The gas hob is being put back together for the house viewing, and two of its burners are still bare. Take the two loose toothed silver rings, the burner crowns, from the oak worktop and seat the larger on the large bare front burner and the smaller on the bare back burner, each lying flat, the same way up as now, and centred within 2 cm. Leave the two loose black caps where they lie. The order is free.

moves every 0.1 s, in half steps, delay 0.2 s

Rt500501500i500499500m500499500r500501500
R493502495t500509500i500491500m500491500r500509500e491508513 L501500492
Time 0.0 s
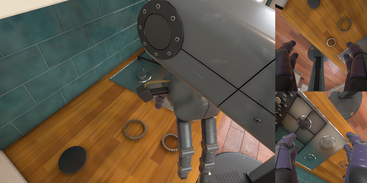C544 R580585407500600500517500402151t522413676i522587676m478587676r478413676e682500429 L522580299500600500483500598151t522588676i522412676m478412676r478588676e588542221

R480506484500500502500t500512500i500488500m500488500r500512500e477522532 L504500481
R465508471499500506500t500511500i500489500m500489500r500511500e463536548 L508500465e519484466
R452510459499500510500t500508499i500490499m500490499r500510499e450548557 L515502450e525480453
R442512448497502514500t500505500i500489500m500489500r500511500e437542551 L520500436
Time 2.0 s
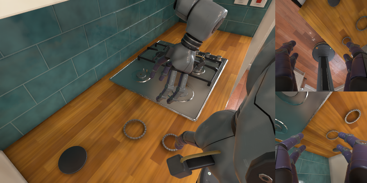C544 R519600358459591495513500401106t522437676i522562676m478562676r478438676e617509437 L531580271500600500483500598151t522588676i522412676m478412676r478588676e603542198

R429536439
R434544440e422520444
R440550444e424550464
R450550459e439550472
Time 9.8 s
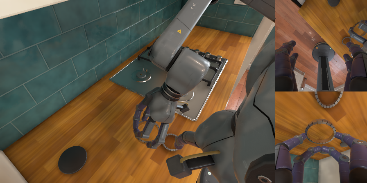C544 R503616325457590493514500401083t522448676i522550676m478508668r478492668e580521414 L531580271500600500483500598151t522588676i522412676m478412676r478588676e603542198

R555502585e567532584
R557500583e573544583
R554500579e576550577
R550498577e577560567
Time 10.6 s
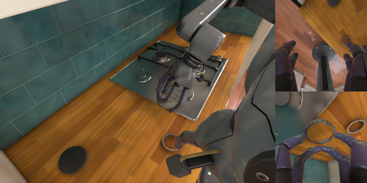C544 R525615358457590493515499401083t522448676i522550676m478508668r478492668e613540449 L531580271500600500483500598151t522588676i522412676m478412676r478588676e603542198

R538502554
R538504556e577600508
R540504560e582588500
R543508566
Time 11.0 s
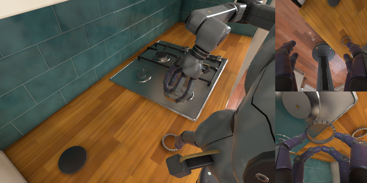C544 R534615372457590493515499401083t522448676i522550676m478508668r478492668e630563455 L531580271500600500483500598151t522588676i522412676m478412676r478588676e603542198

R543512566
R538520554
R530530541
R517530524
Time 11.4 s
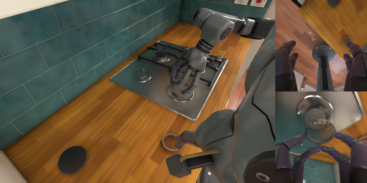C544 R544617386457590493515499401083t522448676i522550676m478508668r478492668e651584453 L531580271500600500483500598151t522588676i522412676m478412676r478588676e603542198

R505522510
R502512502
R500504500
R500502498
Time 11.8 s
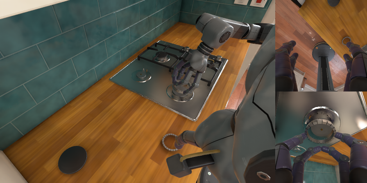C544 R547622390458590493514500401083t522448676i522550676m478508668r478492668e661590450 L531580271500600500483500598151t522588676i522412676m478412676r478588676e603542198

hold
hold
R498504496
R495510494
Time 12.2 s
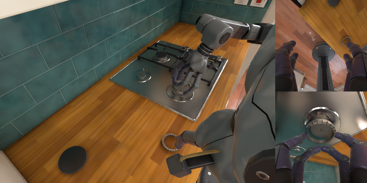C544 R547623390458590494514500401083t522448676i522550676m478508668r478492668e661590450 L531580271500600500483500598151t522588676i522412676m478412676r478588676e603542198

R498512496
R500514498
R500514498
R500514500
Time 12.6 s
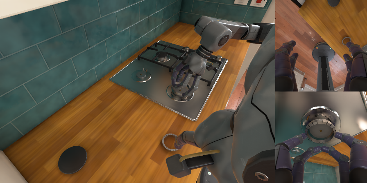C544 R546625389458591494514500401083t522448676i522550676m478508668r478492668e660590450 L531580271500600500483500598151t522588676i522412676m478412676r478588676e603542198

R500512500e502494502
R500508500
R502504500
R502502500
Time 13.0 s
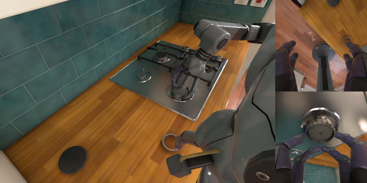C544 R546628389458591494514500401083t522448676i522550676m478508668r478492668e661589450 L531580271500600500483500598151t522588676i522412676m478412676r478588676e603542198

hold
R500502500
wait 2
Rt500515498i500478497m500499499r500501499
Rt501500500i500499500m500499500r500501500
Rt500499500i500501500m500502500r500498500
Rt500498500i500503500m500503500r500497500
Rt500497500i500503500m500504500r500496500
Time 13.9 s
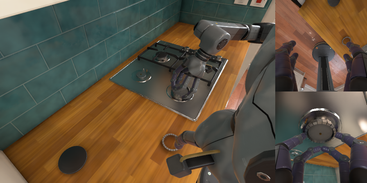C544 R546629389458591494514499401086t523446676i522552676m478509668r478491668e661589450 L531580271500600500483500598151t522588676i522412676m478412676r478588676e603542198

Rt500493500i500507500m500515503r500485503
Rt500485500i500517500m500535507r500465507
Rt500490500i500518500m500541507r500459507
Rt500497500i500515499m500533504r500467504
Rt500505500i500501500m500519501r500482501
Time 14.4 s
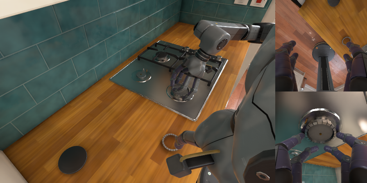C544 R546629389458591494514500401102t522438676i522559676m478524672r478476672e661589450 L531580271500600500483500598151t522588676i522412676m478412676r478588676e603542198

Rt500507500i500493500r500492500
Rt500506500i500489500r500496500
Rt500502500i500492500m500504500r500496500
hold
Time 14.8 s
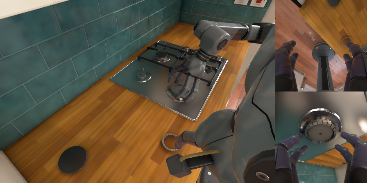C544 R546629389458591494514500401112t522437676i522569676m478557676r478444676e661589450 L531580271500600500483500598151t522588676i522412676m478412676r478588676e603542198

R500492500
R500478500
R499460492r500499500
R496444478
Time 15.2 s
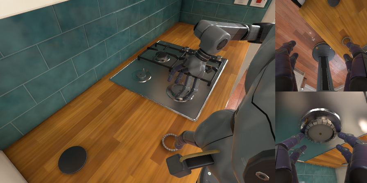C544 R546628389458590494514500401102t522440676i522561676m478560676r478440676e661589450 L531580271500600500483500598151t522588676i522412676m478412676r478588676e603542198

R488446459500498500500t500505500i500494500m500495500r500505500
R479466434r500505500
R476484422500498500500i500494500m500495500r500505500
R479494428t500502500i500495500m500495500r500505500
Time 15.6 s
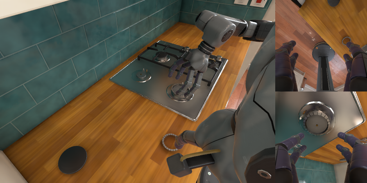C544 R545618384458590494515500401100t522440676i522560676m478560676r478440676e653585452 L531580271500600500483500598151t522588676i522412676m478412676r478588676e603542198

R481496436498496500500m500496500
R482496438498496500500t500502500r500503500
R482498438t500503500m500498500
R481500436498498500500i500494500m500494500r500506500e425394471
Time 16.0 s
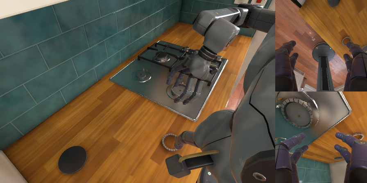C544 R540615368458591494516500401089t522445676i522553676m478554676r478447676e633566456 L531580271500600500483500598151t522588676i522412676m478412676r478588676e602542198

R483500431498496500500i500499500m500499500r500501500e428410463
R483502427498496500500t500501500e427418455
R480504424498496500500
R475506416498496500500
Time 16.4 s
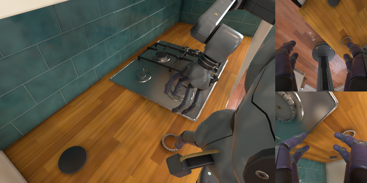C544 R536615354458591494517501401083t522447676i522549676m478550676r478451676e615541450 L531580271500600500483500598151t522588676i522412676m478412676r478588676e602542198

R471506409498496500500r500499500
R471508409498496500500
R476516420496496500500e441480432
R484520441e457496450
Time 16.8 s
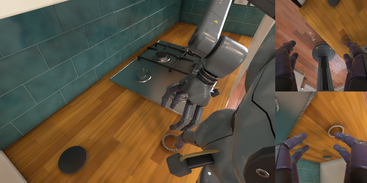C544 R530616336459591493519501402084t522448676i522551676m478551676r478449676e597524433 L531580271500600500483500598151t522588676i522412676m478412676r478588676e603542198

R493520467e473500469
R498516482e484502484
R501510492
R500504496
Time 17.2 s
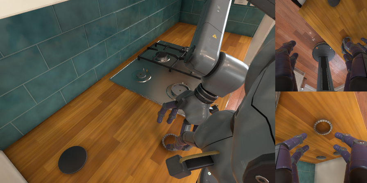C544 R526620322459591492520500402084t522448676i522551676m478551676r478449676e586520420 L531580271500600500483500598151t522588676i522412676m478412676r478588676e603542198

R500502498
R500502500
hold
hold
